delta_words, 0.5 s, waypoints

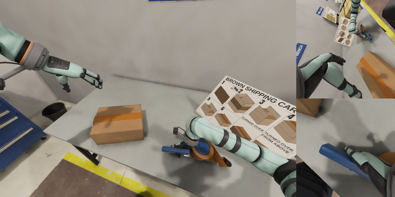R 137 528 159, -38 55 -74, 13 82 55, 0, tips 55 81 67, 19 50 77, 4 52 81. L -215 191 274, -9 94 34, -97 0 -26, 81, tips 13 10 103, 18 -89 104, 4 -89 106. Base. Head 0 33. Camera 563, 0 66 75, 100 0 0

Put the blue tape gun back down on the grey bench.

R right 1 down 6 away 14 tipaway 18 tipright 1t500500500i501526510m501525513 L down 1 away 1t500500500i500500500m500500500 B500500500 E501500
